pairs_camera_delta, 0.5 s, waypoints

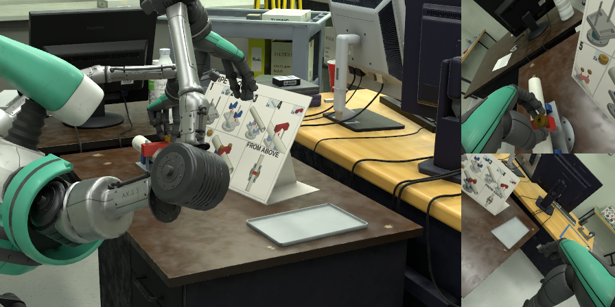R -27 -106 1435, -1 96 29, 77 -18 62, 96, tips 15 -12 123, 21 106 124, 4 106 125, -13 107 122, -28 104 102. L -164 -47 2063, 0 96 29, 63 23 -74, 20, tips 14 -29 124, 24 -64 125, 6 -64 125, -9 -42 56, -22 -42 51. Base. Camera 700, 0 -96 -29

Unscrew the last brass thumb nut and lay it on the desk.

R: position x=-1 y=+0 z=+0 rotation rx=+0.0 ry=+0.0 rz=-0.1 | L: position x=-2 y=+1 z=+0 rotation rx=-0.2 ry=+44.1 rz=+13.6 grip=+12 thumb thumb_x=+1 thumb_y=+6 thumb_z=+0 index index_x=+0 index_y=-7 index_z=+0 middle middle_x=+0 middle_y=-6 middle_z=+0 ring ring_x=+0 ring_y=+1 ring_z=+6 little little_x=+0 little_y=+1 little_z=+3
